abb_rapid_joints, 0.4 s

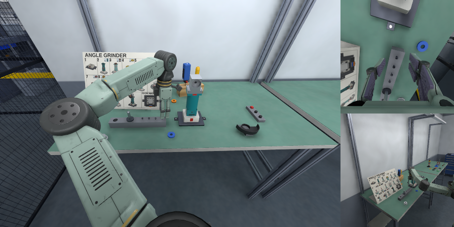R joints -60 108 81 91 74 102 31, 730 123 92, -4 7 -100, -91 -42 1, 60. Torso joints 621. Base. Head 9 39. Camera 241 13 482, 77 12 -63, 15 -99 0
MoveAbsJ [-59.9,107.6,80.7,91.2,74.0,102.4,31.4], vmax, fine, tool0;
g_MoveTo 59.7;
Set_torso [620.7];
Set_base [0.0,0.0,0.0];
Set_head [8.5,38.9];

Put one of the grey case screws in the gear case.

MoveAbsJ [-60.1,106.8,81.3,92.2,74.9,101.2,30.9], vmax, fine, tool0;
g_MoveTo 19.7;
Set_base [0.2,-0.2,0.0];
